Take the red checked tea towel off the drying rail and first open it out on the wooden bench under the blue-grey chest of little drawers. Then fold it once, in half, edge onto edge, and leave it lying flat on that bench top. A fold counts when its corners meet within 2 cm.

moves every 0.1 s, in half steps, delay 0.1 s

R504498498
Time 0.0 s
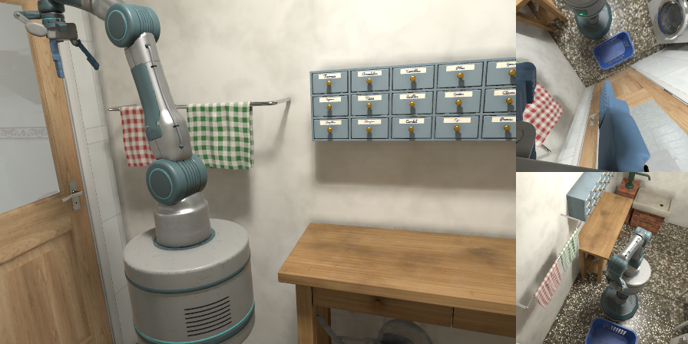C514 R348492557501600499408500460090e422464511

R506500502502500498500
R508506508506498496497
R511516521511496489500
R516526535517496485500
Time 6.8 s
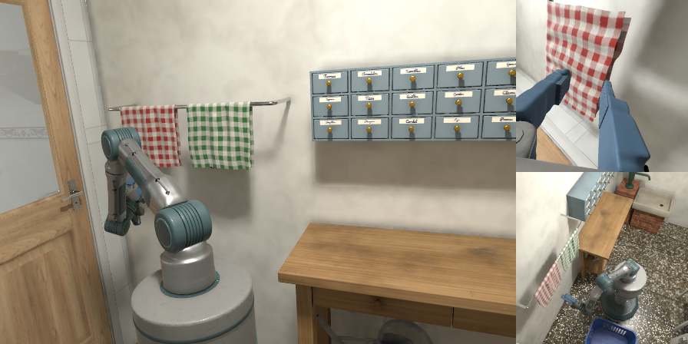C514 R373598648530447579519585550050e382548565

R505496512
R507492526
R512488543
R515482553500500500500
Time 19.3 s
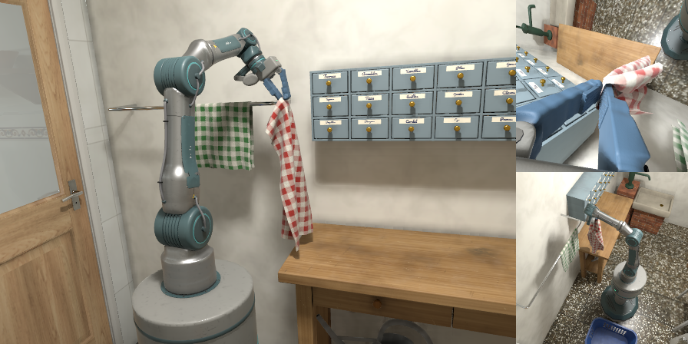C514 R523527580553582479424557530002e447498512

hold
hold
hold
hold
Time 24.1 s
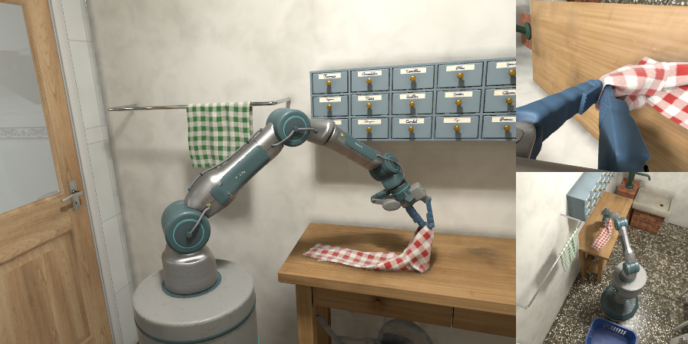C514 R633637540553582479424557531002e519540526

R557578477
R551568479
R543554482
R529536489
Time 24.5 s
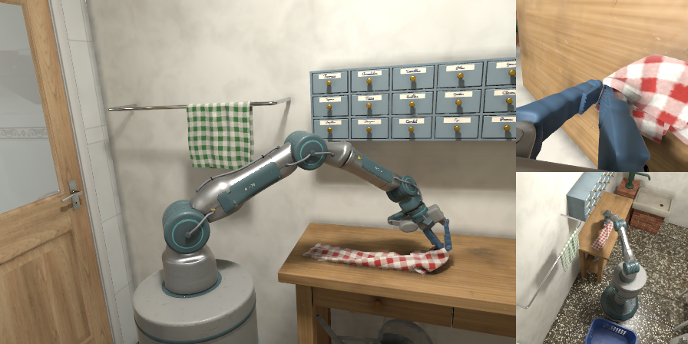C514 R646654535553582479424557531002e530557525

R518520493
R508508498
hold
R498496500
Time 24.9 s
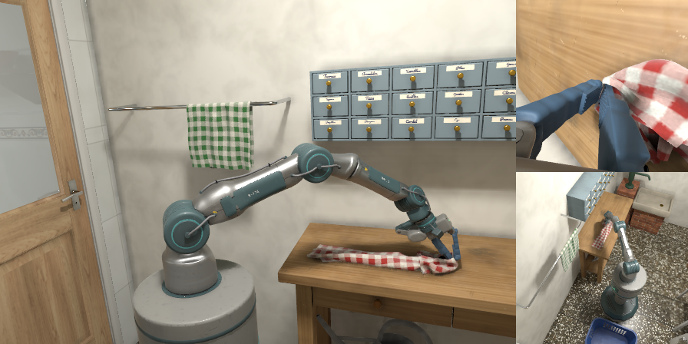C514 R651660533553582479424557531002e534565524

hold
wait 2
R496496500
R496496502
R496496502
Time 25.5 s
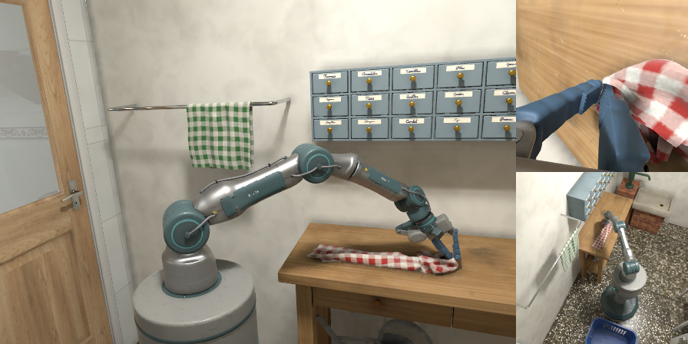C514 R651660533553582479424557531002e534565524

hold
hold
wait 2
R498496500500500500510
R498496500500500500508
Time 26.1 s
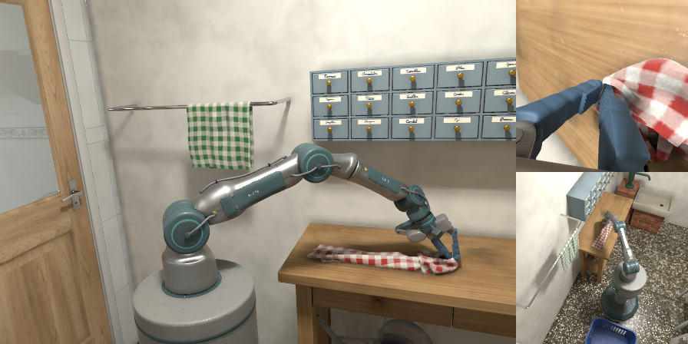C514 R651660534553582479424557531002e533565524

hold
hold
R496498498500500500520
hold
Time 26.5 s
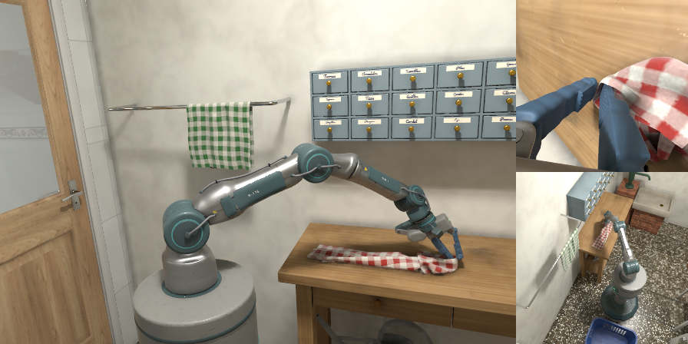C514 R651660534553582479424557531010e533565524

hold
hold
R498496500500500500510
hold
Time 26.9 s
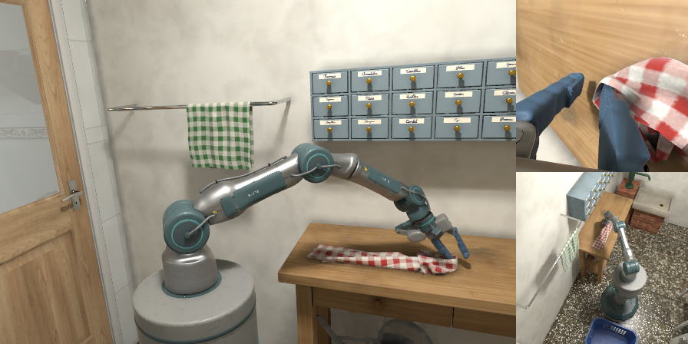C514 R651660534553582479424557531035e533565524

hold
R490488502
R480472507
R465446512500498502500
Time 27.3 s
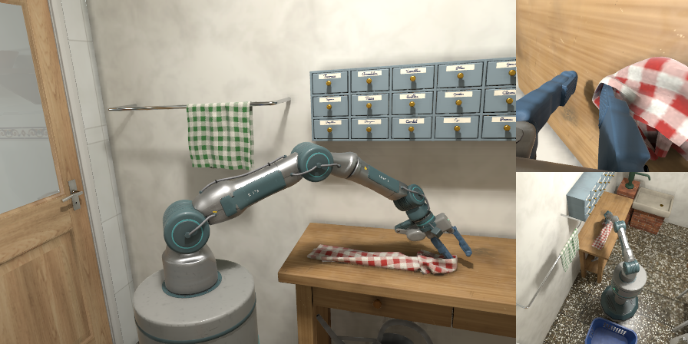C514 R650659534553582479424557530040e533564524

R447426515502496508503
R435414513505494518500
R428416510509492530506
R428420508512488537500
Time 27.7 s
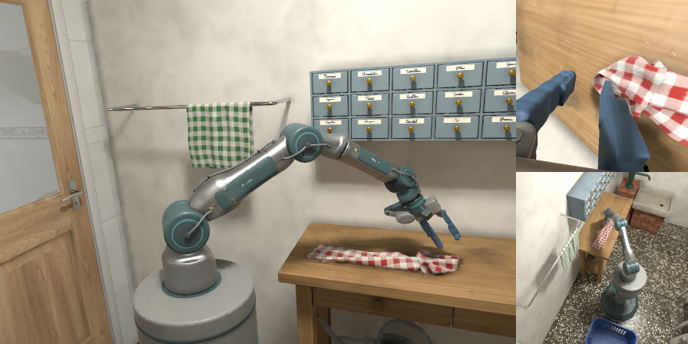C514 R639644537547587483418550529046e526549524

R428420508512486539503
R426418510512486537500
R426418508512488537500
R436430507512490533500
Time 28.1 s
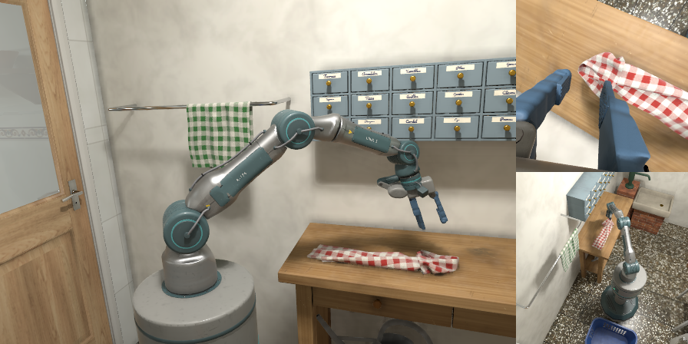C514 R624627538524597494406525524049e520538520

R454448504509492526500
R472470503505494516500
hold
hold
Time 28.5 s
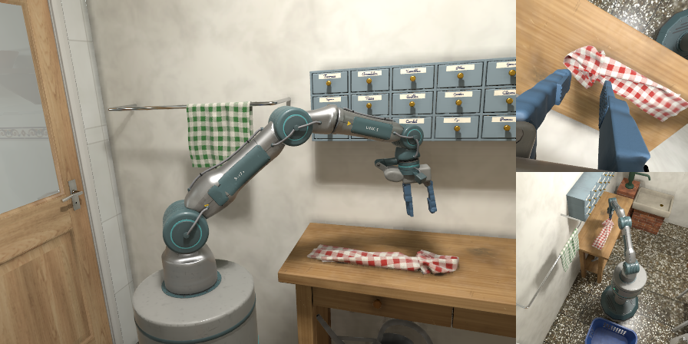C514 R616618539510600500402510520049e519535518

hold
hold
hold
R500502500502510502500
R504510502502522502500
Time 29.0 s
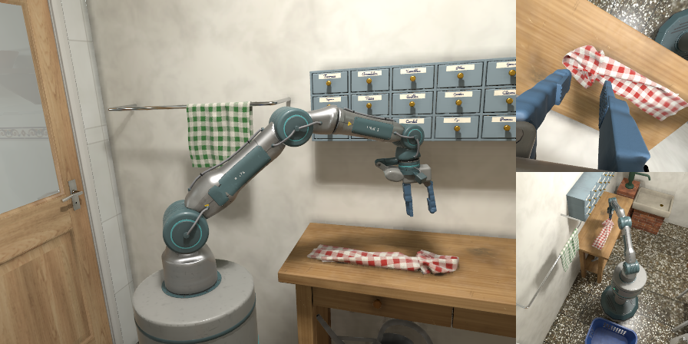C514 R616618539509600500402509520049e519536518

R508522504504540502500
R512530505506552502500
R514534505506558504500
R514534505506560504500
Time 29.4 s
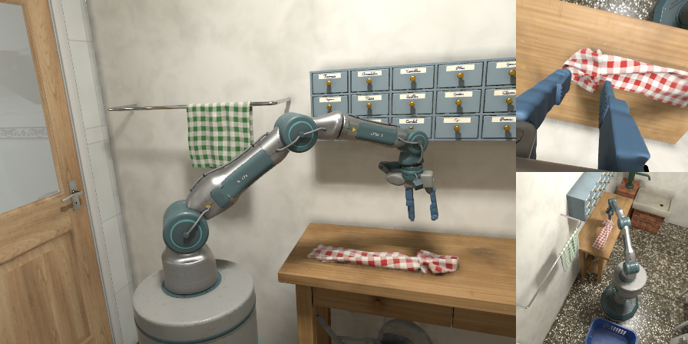C514 R618624540507600501413506550049e522540518

R514536505506562504500
R514534507506562502497
R514536507506560502500
R512534507508560502500
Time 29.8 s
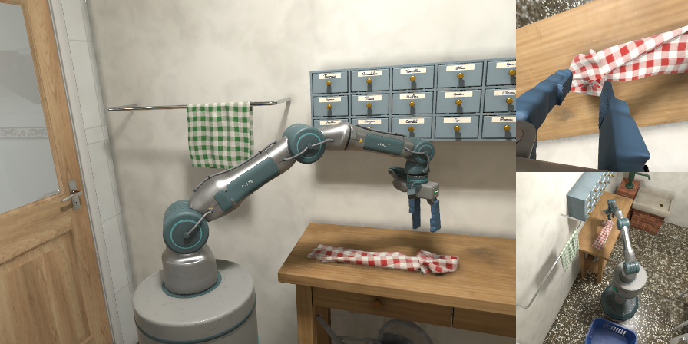C514 R622632542504600502444501583046e527549519

R514534505508560504500
R514534505506560504500
R514536507506560504500
R514534509506560502500
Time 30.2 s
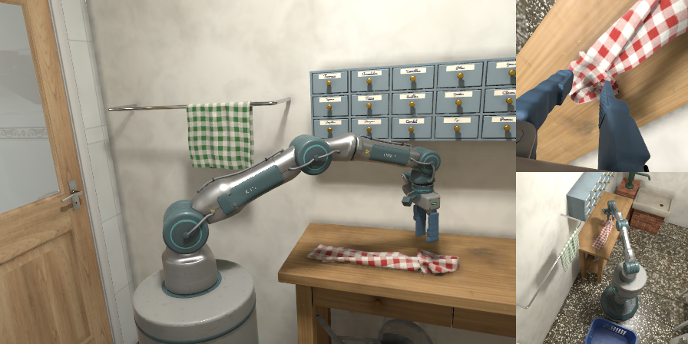C514 R626640543503600505485496599046e532557519

R514534507506560502500
R512532507506558502500
R510526504506546502500
R506514504504530502500
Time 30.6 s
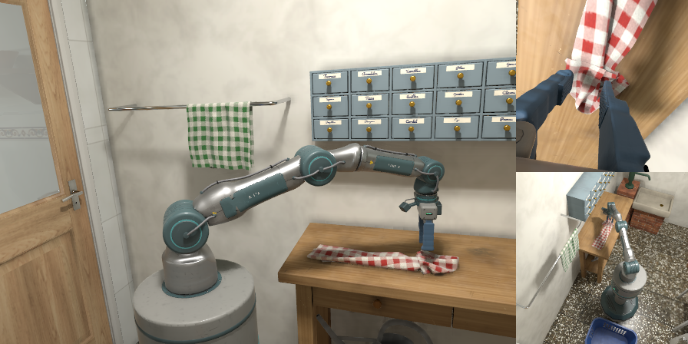C514 R629647545503600507528492596046e535566520

R500506500502514500500
R498500500
hold
hold
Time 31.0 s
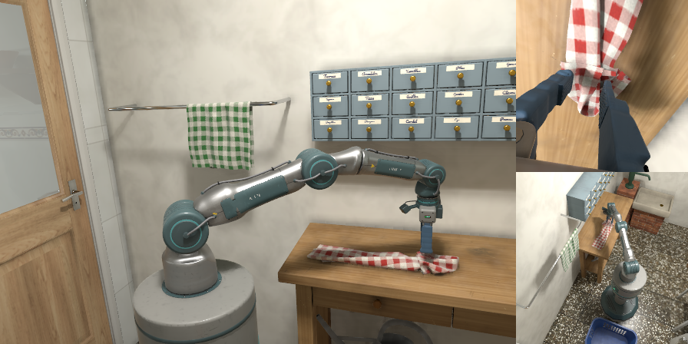C514 R630649545503600508537491593046e536568519

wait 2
R496502500
R496510498
R498524496
R500534494
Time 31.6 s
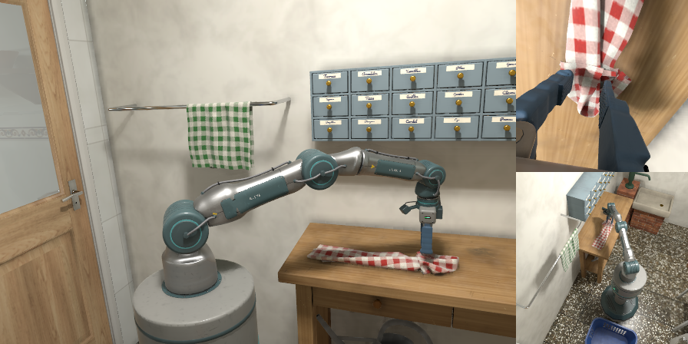C514 R630650545503600508536491593046e536569519

R500538496
R498536496
R496526496
R498516496500500500490
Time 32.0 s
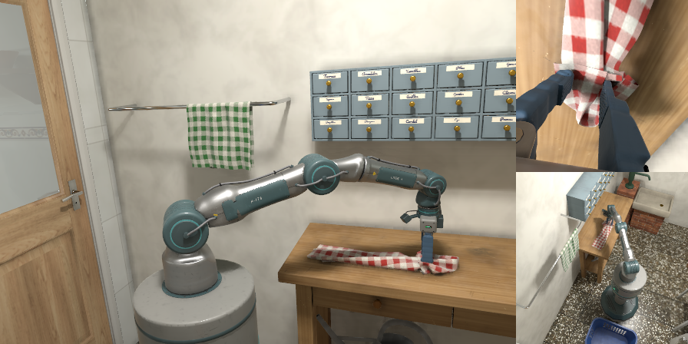C514 R630658544503600508536491593046e537573519

R498504498502500498500
R496500498506500498481
R496496498508500496500
R496496498510500496490
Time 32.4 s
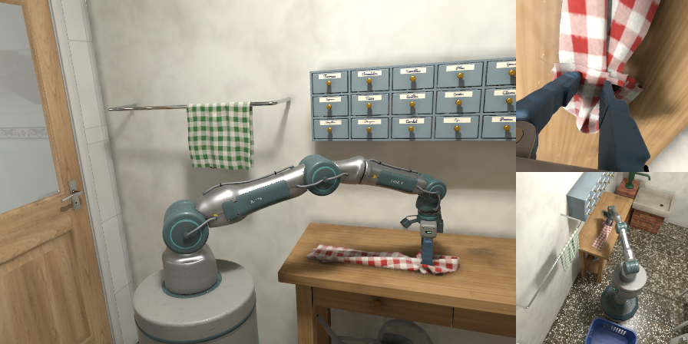C514 R631661544504599510536489592028e537572518

R498496500514500495500
R498496502516500493492
R496498500518500493500
R496496500518500493490
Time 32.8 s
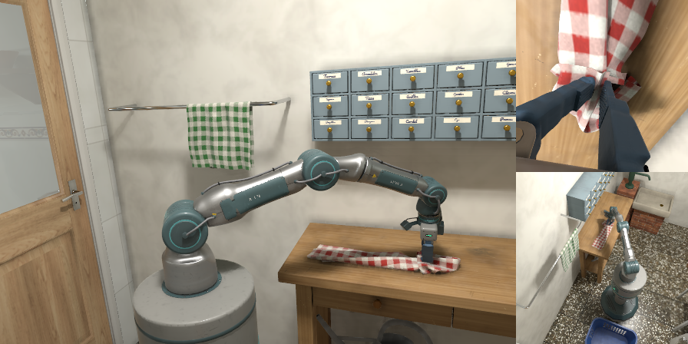C514 R631661544508598519536479591010e536567516

R498498498516500493500
R498498500514500493500
hold
R496496500504500500500
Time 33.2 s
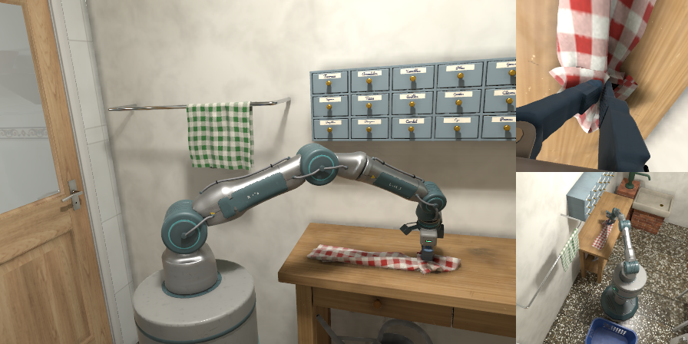C514 R631661544512595530535467588002e535563512

hold
hold
hold
R492482496496500500500
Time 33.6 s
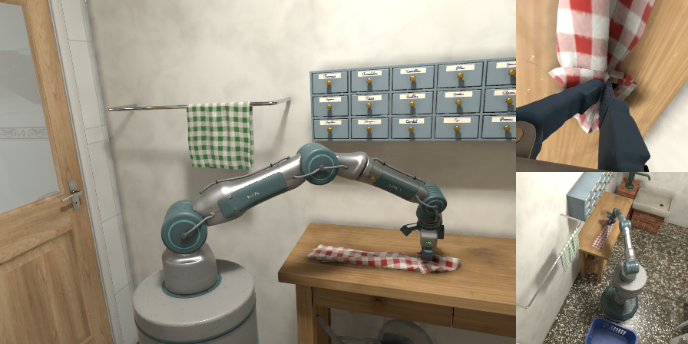C514 R630661544512594532535466587002e535562511

R488462493492500502500
R477428487488500503500
R467408480484500503500
R461396478484502499500
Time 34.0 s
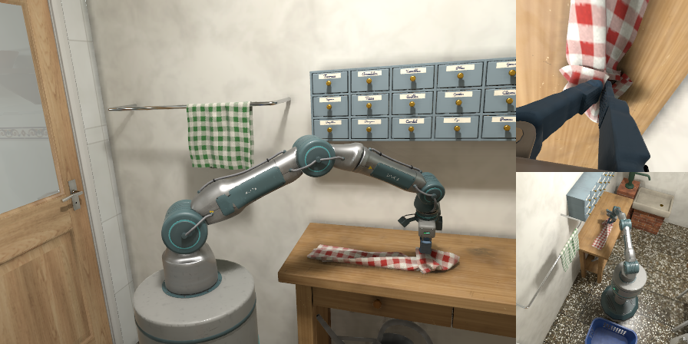C514 R628651542511596526535471589002e533557512

R459402480484502497500
R465424484488500497500
R475450489492500498500
R488476495
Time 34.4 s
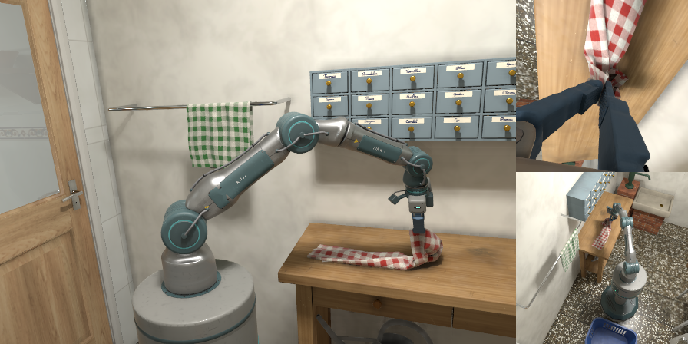C514 R620633537514598517535479591002e523540512

hold
hold
hold
hold
hold
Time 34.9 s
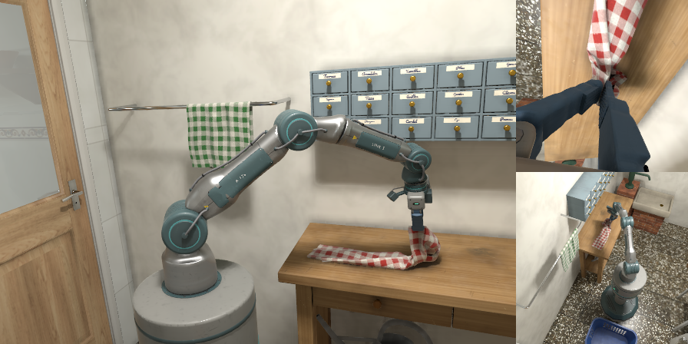C514 R620631537514598516535480591002e521538512

hold
R488478501500502498500
R476454501500504494500
R460422502500508490500
R448404503499510486500
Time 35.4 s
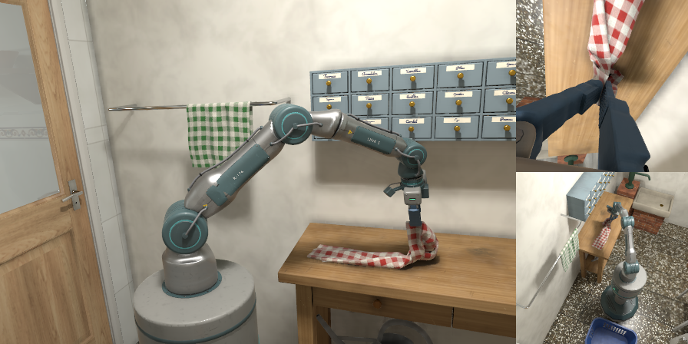C514 R617625537517597516537479591002e518533512

R444394503499510486500
R444396503499510486500
R446398505499512488500
R446398505499512488500
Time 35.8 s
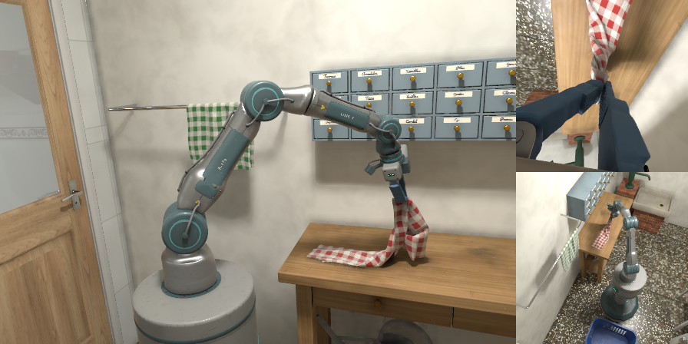C514 R606604538529595514541474588002e500516511

R442396505502512490500
R440398505502510490500
R436402507504512490500
R436404507506512492500
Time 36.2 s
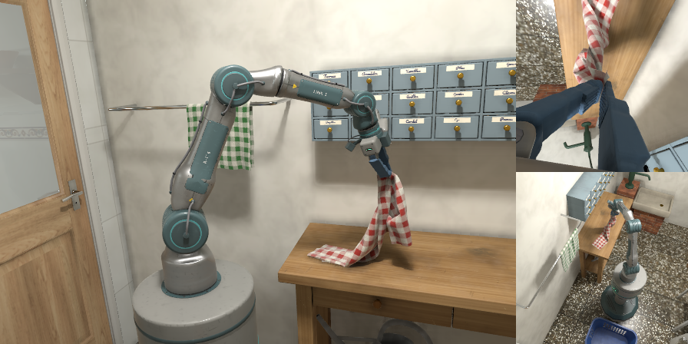C514 R594583539538592512546470584002e481505509

R432404509506512494500
R432406511506512496500
R429408514508512496500
R429408514510512496500
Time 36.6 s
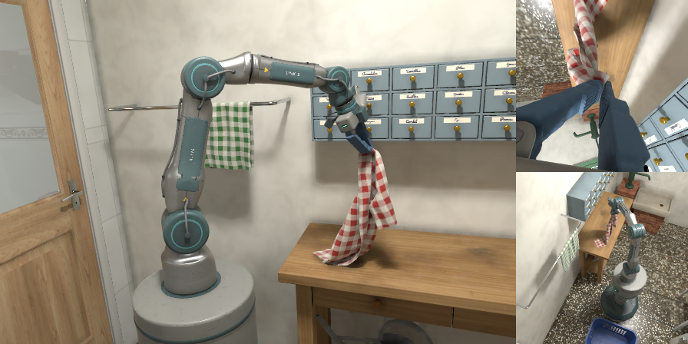C514 R580563541544589512552464578002e463499506

R427408514510512496500
R427410514510512498500
R425412516510514498500
R427410516510514498500
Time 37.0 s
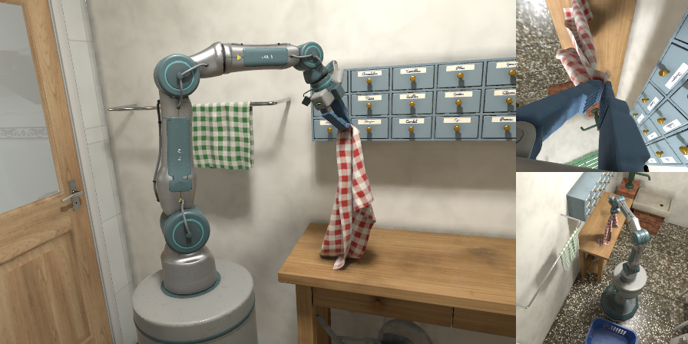C514 R565544544548586514557457570002e447497501

R425410516512512497500
R425412516512512497500
R423412516510512498500
R423414518510510498500
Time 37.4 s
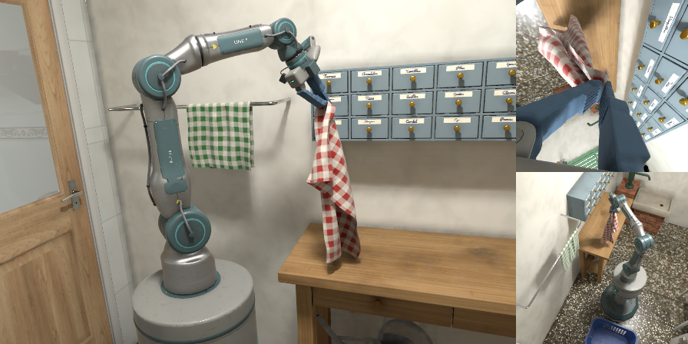C514 R549526548552584515562450560002e435497496

R423416520512510499500
R425418520512510499500
R437434515508508502500
R454454510506504502500
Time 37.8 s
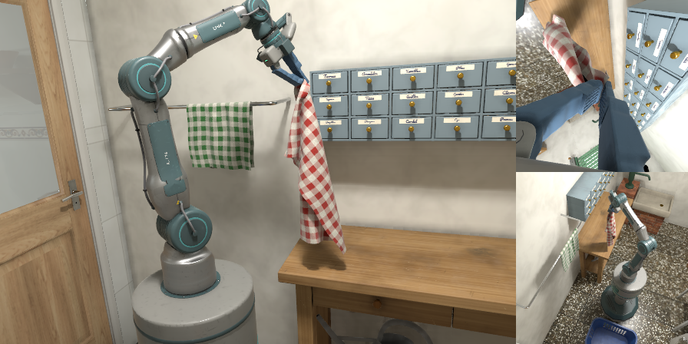C514 R533509552555582517566445552002e430498491

R478476507
R494490502502500500500
hold
hold
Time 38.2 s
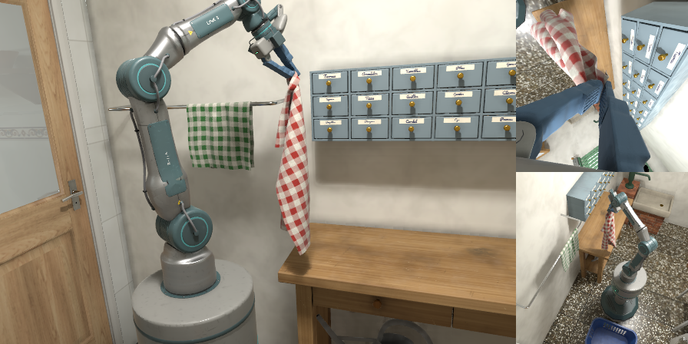C514 R529504553554582518567445550002e429498490

hold
hold
hold
R500500496
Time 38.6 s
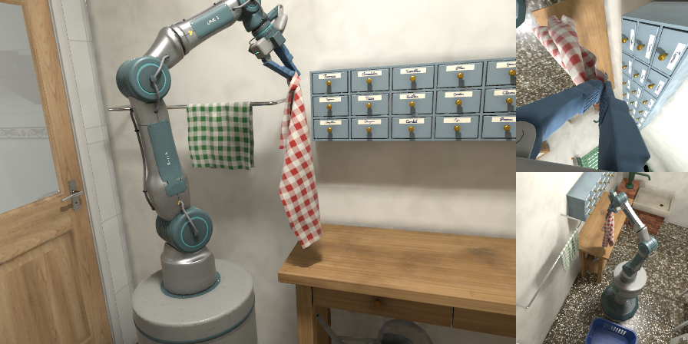C514 R529505553554582518567445550002e429498490

hold
hold
R500496498
hold
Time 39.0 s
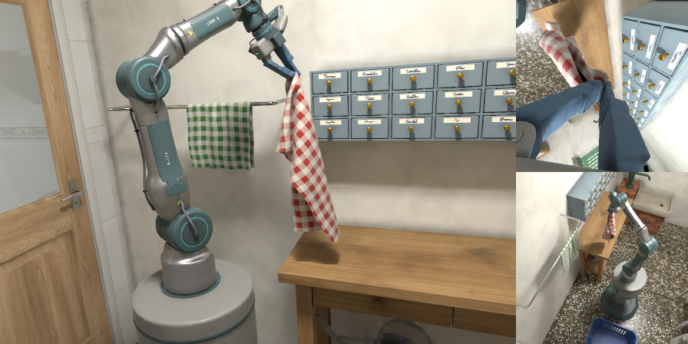C514 R529505553554582518567445550002e429498490

hold
hold
hold
hold
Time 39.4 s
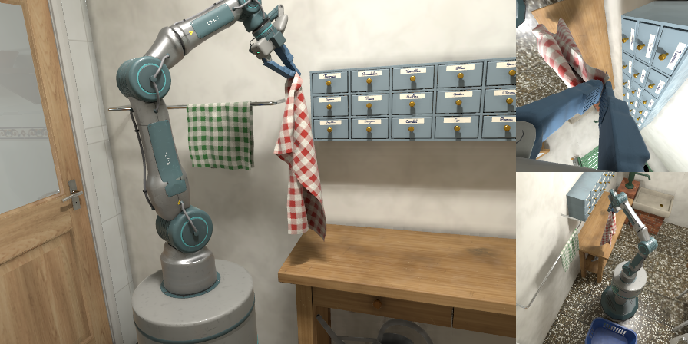C514 R529505553554582518567445550002e429498490

hold
hold
hold
hold
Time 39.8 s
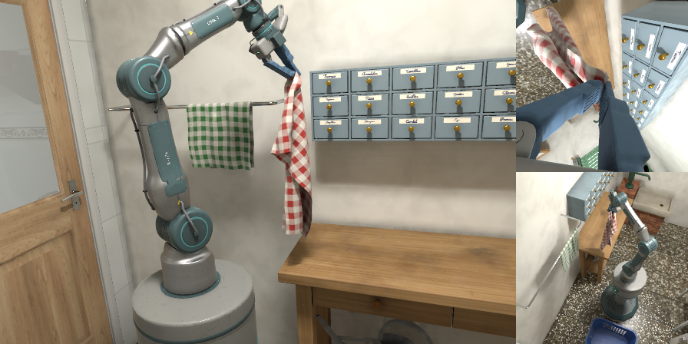C514 R529505553554582518567445550002e429498490

hold
hold
hold
hold
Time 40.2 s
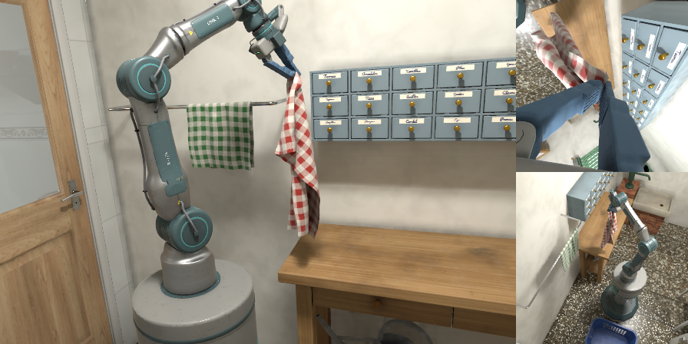C514 R529505553554582518567445550002e429498490

hold
hold
hold
hold
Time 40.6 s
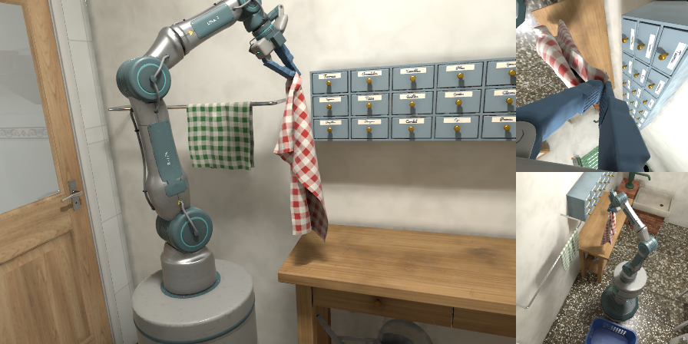C514 R529505553554582518567445550002e429498490

hold
hold
hold
hold
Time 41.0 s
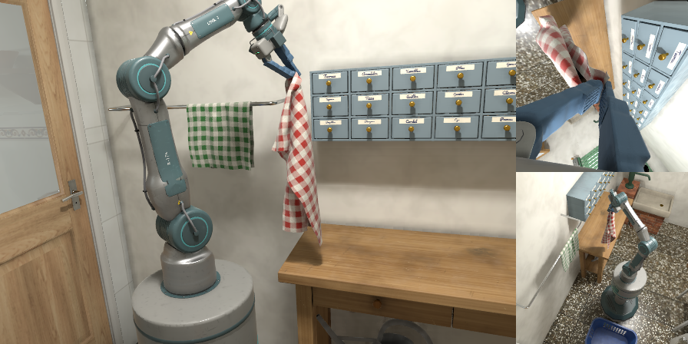C514 R529505553554582518567445550002e429498490

hold
hold
hold
hold
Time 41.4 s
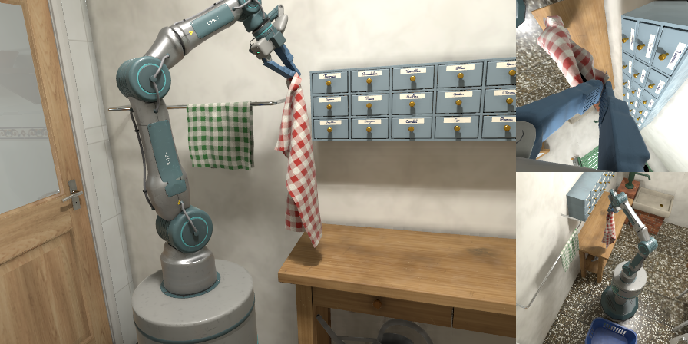C514 R529505553554582518567445550002e429498490

hold
hold
hold
hold
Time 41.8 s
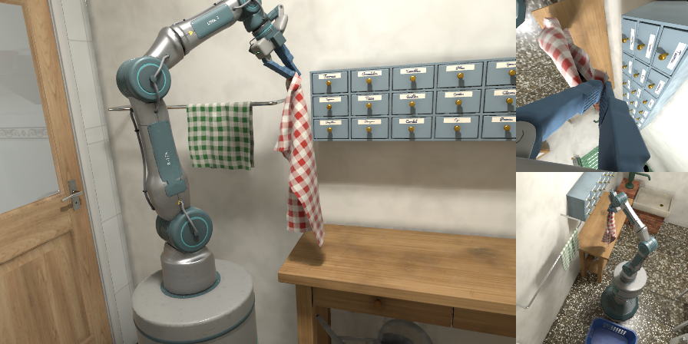C514 R529505553554582518567445550002e429498490

hold
hold
hold
hold
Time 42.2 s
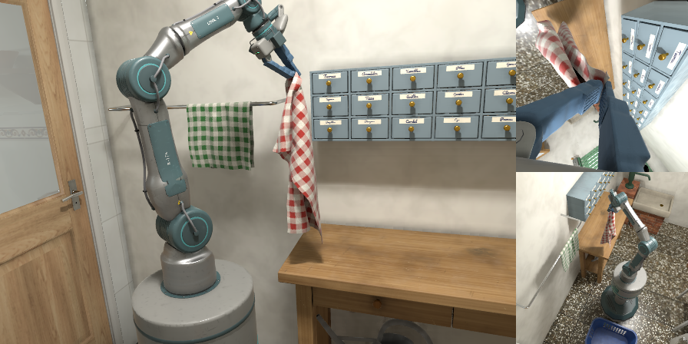C514 R529505553554582518567445550002e429498490

hold
hold
hold
hold
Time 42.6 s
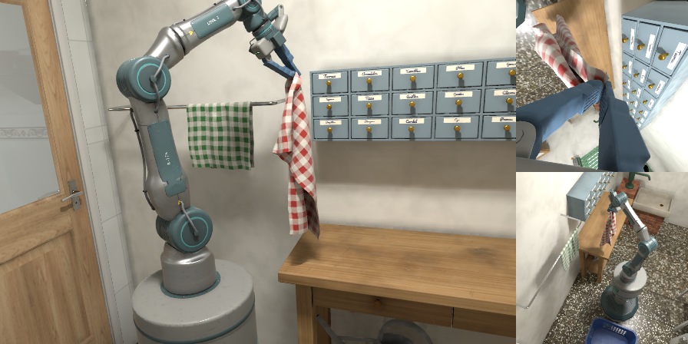C514 R529505553554582518567445550002e429498490

hold
hold
hold
hold
